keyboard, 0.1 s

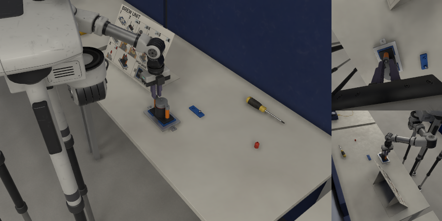R -39 878 1100, 0 100 0, 86 0 51, 16. Base. Camera 988, 0 66 75, 100 0 0

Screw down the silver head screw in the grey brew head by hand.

> x15
